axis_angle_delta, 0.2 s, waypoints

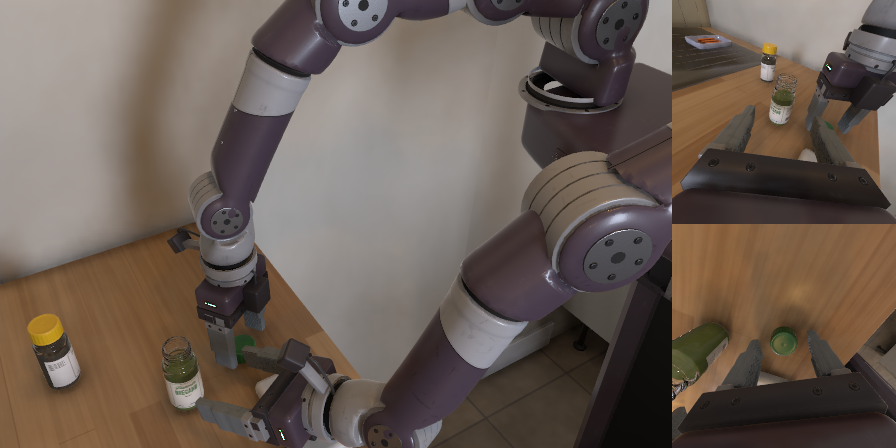R 520 -271 28, -1 0 -100, -82 -58 1, 64. L 571 -168 75, 49 -83 -28, -86 -51 0, 78. Camera 711 320 674, -40 -69 -60, -86 51 -1

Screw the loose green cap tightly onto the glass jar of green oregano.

right position: -0.1 0.0 -1.4; rotation: -0.18 -0.98 -0.02 0.4
left position: 0.0 0.0 0.0
